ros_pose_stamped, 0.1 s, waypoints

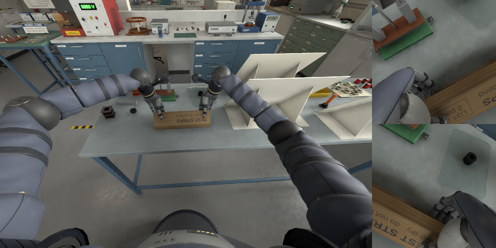R 616 -88 52, -46 17 -87, 89 7 -45, 47, tips 14 15 124, 21 76 125, 4 77 126, -12 77 122, -27 79 109. L 599 128 53, -43 -23 -87, -89 -6 45, 46, tips 15 -15 124, 21 -76 125, 4 -76 125, -12 -77 122, -28 -79 109. Base. Head 0 49. Camera 127 0 517, 66 0 -75, 0 -100 0
right_pose: {position: {x: 0.6158, y: -0.0881, z: 0.0520}, orientation: {x: -0.675, y: -0.694, z: 0.103, w: 0.229}}
right_gripper: {position: 0.0468}
right_thumb: {thumb_x: 0.0144, thumb_y: 0.0146, thumb_z: 0.1243}
right_index: {index_x: 0.0209, index_y: 0.0761, index_z: 0.1252}
right_middle: {middle_x: 0.0040, middle_y: 0.0768, middle_z: 0.1257}
right_ring: {ring_x: -0.0124, ring_y: 0.0770, ring_z: 0.1216}
right_little: {little_x: -0.0274, little_y: 0.0787, little_z: 0.1094}
left_pose: {position: {x: 0.5993, y: 0.1281, z: 0.0532}, orientation: {x: 0.724, y: -0.643, z: -0.085, w: 0.235}}
left_gripper: {position: 0.0455}
left_thumb: {thumb_x: 0.0152, thumb_y: -0.0154, thumb_z: 0.1243}
left_index: {index_x: 0.0206, index_y: -0.0761, index_z: 0.1254}
left_middle: {middle_x: 0.0044, middle_y: -0.0758, middle_z: 0.1248}
left_ring: {ring_x: -0.0122, ring_y: -0.0770, ring_z: 0.1218}
left_little: {little_x: -0.0279, little_y: -0.0788, little_z: 0.1095}
base: {forward: 0.0000, left: 0.0000, turn_left: 0.000}
head: {pan: 0.000, tilt: 0.850}

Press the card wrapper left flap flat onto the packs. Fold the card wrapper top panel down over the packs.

right_pose: {position: {x: 0.6164, y: -0.0891, z: 0.0512}, orientation: {x: -0.676, y: -0.693, z: 0.102, w: 0.228}}
right_gripper: {position: 0.0318}
right_thumb: {thumb_x: 0.0154, thumb_y: 0.0196, thumb_z: 0.1243}
right_index: {index_x: 0.0209, index_y: 0.0763, index_z: 0.1252}
right_middle: {middle_x: 0.0039, middle_y: 0.0774, middle_z: 0.1254}
right_ring: {ring_x: -0.0124, ring_y: 0.0779, ring_z: 0.1216}
right_little: {little_x: -0.0273, little_y: 0.0786, little_z: 0.1094}
left_pose: {position: {x: 0.6008, y: 0.1277, z: 0.0524}, orientation: {x: 0.724, y: -0.643, z: -0.085, w: 0.235}}
left_gripper: {position: 0.0436}
left_thumb: {thumb_x: 0.0152, thumb_y: -0.0184, thumb_z: 0.1233}
left_index: {index_x: 0.0206, index_y: -0.0762, index_z: 0.1254}
left_middle: {middle_x: 0.0045, middle_y: -0.0760, middle_z: 0.1248}
left_ring: {ring_x: -0.0121, ring_y: -0.0772, ring_z: 0.1217}
left_little: {little_x: -0.0284, little_y: -0.0787, little_z: 0.1094}
base: {forward: -0.0004, left: 0.0000, turn_left: 0.000}
head: {pan: -0.006, tilt: 0.848}
